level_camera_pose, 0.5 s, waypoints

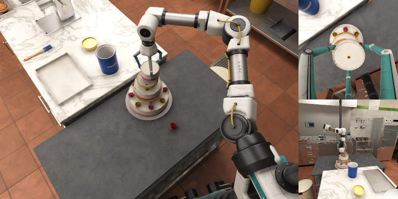R -30 969 760, 0 100 0, 93 0 -37, 94, tips 0 -51 199, 47 28 199, -46 27 199. Base. Camera 1258, -3 86 51, 100 3 0
R493742440500600500593500463094t500500500i500500500m500500500 B500500500

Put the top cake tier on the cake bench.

R513749462500600500593500463080t500520498i473483496m525485496
